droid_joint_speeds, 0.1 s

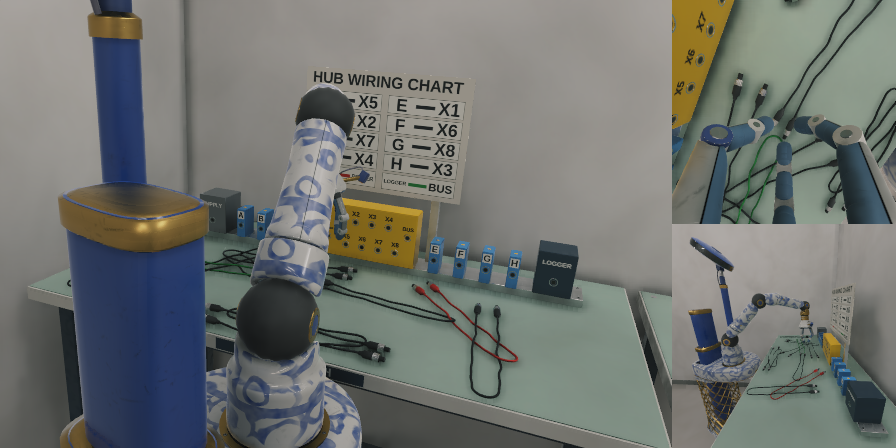R joints -19 37 22 71 -26 80 -147, 542 231 131, 6 -22 -97, -98 -18 -2, 26, tips 0 -21 147, 18 11 146, -18 11 146. Torso joints 473. Base. Camera -481 -431 545, 80 51 -31, 55 -83 6

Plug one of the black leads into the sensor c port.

[-0.22, 0.51, 0.00, -0.40, -0.20, -0.01, -0.19, 0.80, 0.000, 0.000, 0.000, 0.000, 0.000, 0.000, 0.000, 0.000, 0.000, 0.000, 0.000, 0.000, 0.00]
